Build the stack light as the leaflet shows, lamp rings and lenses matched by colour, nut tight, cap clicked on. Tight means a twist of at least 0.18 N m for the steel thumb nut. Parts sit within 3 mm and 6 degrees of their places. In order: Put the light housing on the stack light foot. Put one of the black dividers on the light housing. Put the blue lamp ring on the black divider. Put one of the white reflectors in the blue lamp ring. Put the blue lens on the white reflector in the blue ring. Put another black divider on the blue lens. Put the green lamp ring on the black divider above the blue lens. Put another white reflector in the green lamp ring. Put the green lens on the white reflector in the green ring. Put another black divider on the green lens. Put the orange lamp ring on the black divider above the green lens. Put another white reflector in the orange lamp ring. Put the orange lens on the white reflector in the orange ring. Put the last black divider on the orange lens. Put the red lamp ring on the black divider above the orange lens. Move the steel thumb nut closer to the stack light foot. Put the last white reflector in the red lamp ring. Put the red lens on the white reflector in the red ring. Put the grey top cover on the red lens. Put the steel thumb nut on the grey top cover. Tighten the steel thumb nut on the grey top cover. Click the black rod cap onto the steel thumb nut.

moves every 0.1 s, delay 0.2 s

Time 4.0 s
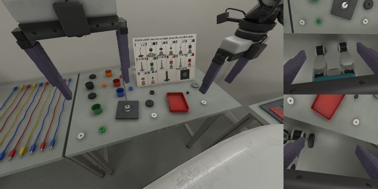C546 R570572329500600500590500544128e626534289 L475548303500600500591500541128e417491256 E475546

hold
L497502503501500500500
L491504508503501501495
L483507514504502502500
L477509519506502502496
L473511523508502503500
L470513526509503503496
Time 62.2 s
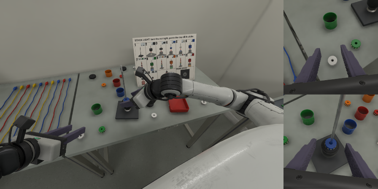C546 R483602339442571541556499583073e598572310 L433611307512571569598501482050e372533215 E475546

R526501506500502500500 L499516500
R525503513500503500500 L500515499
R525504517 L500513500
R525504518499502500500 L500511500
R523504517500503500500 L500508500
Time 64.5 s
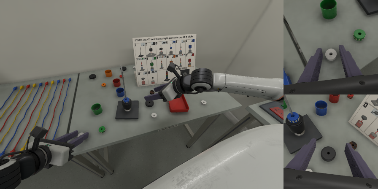C546 R510605353446571545563499577073e620552297 L433623307512571569598501482038e373541217 E475546

hold
L500500500500500500496
hold
L500500500500500500496
hold
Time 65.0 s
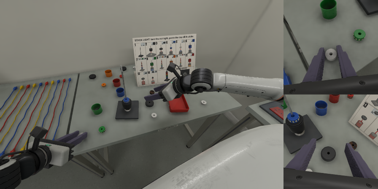C546 R510605353446571545563499577073e620552297 L433623307512571569598501482030e373541217 E475546

L500500500500500500496
hold
L500500500500500500496
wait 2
L500493501e500492502
L500485503
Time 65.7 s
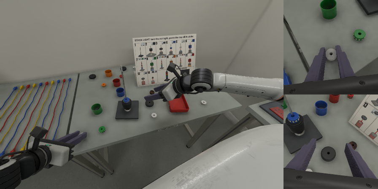C546 R510605353446571545563499577073e620552297 L433623307512571569598501482026e373541217 E475546

L502476505
L503469506
L506465508
L508463510500501500500e504473507
L511462511500502500500e505470508
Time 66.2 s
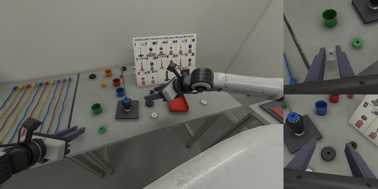C546 R510604353446571545563499577073e620552297 L433610310512571569598501482026e373531218 E475546

L514462512500503500500
R500501500 L515463513500503500500
L516464514500503500500
L517464514500503500500
L516464514500503500500e512473509
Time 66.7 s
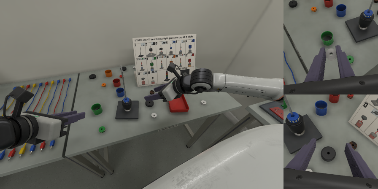C546 R511605353446571545563499577073e620552297 L440590316515571569598501478026e377516223 E475546

L516465513500504500500e513474507
L517465514501504500500e513477507
L517465514501503500500
L517464514500503500500
L516464514500503499500
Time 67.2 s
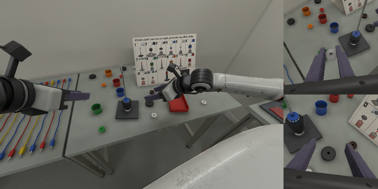C546 R510605353446571545563499577073e620552297 L449572323519571568596501472025e383505227 E475546

L516465514500503499500
L518467515500503500500
L521469516501504500500e517486514
L527477518501504500500
L531486519501504500500
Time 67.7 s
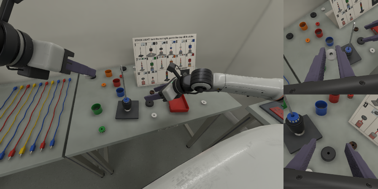C546 R511605353446571545563499577073e620552297 L460551332523571566594501466025e392495234 E475546

L532498518500504500500
L530506516501503500500
L525509513501502499500e518500518
L520508510500502499500e515500514
L516506508500502500500
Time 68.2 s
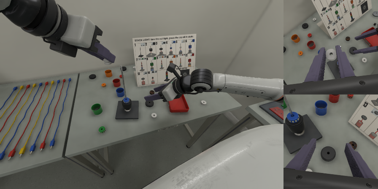C546 R511605353446571545564499577073e620552297 L477548341528571565591501459025e403493247 E475546

L511505506
L505503503
hold
hold
hold
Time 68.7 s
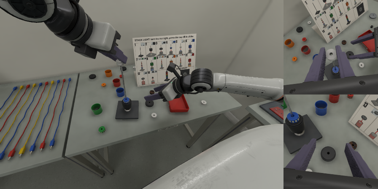C546 R510605353446571545563499577073e620552297 L483550344529571564591501458025e407494251 E475546

hold
L500501500
L500502500
L500503500
L501504500
L501504500
L500505500
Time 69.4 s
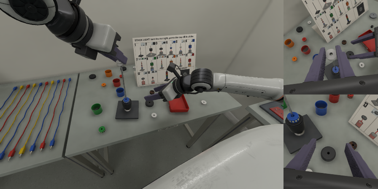C546 R511605353446571545563499577073e620552297 L483551344529571564591501458025e407494251 E475546

L500505500
L500505500
L500505500
L500505500
L500505500
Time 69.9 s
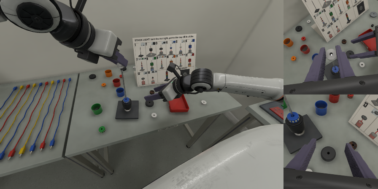C546 R511605353446571545563499577073e620552297 L483554344529571564591501458025e407495252 E475546

L500506499
L500506499
L499505500
L500505500
L500505500
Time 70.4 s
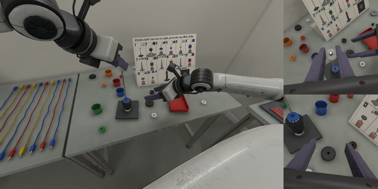C546 R510605353446571545563499577073e620552297 L483557344529571564591501458025e407496252 E475546

L500505500
L500505500
L500505500
L500504500
L500503500e501498499
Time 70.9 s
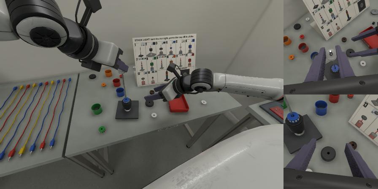C546 R510605353446571545563499577073e620552297 L483559344529571564591501458025e407497253 E475546

hold
hold
hold
L500502500
L500505500
